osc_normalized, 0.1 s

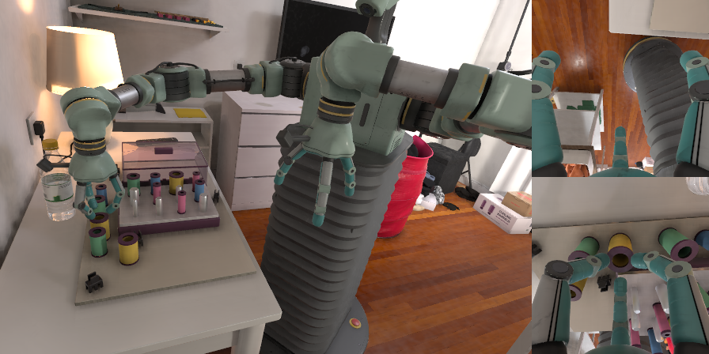R 617 -359 97, -1 0 -100, -92 -39 1, 31, tips 0 -23 146, 20 12 146, -20 12 146. L 443 93 268, 0 0 -100, 0 -100 0, 142, tips 0 82 147, 71 -41 147, -71 -41 147. Base. Camera 950 280 553, -77 -46 -45, -56 81 14

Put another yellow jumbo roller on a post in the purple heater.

[-0.001, 0.000, -0.024, 0.005, -0.008, 0.007, 0.40, 0.000, -0.034, 0.000, 0.028, 0.015, 0.000, -0.027, 0.015, 0.000, 0.000, 0.000, 0.000, 0.000, 0.000, 0.000, -1.00, 0.000, 0.000, 0.000, 0.000, 0.000, 0.000, 0.000, 0.000, 0.000, 0.000, 0.000, 0.000]
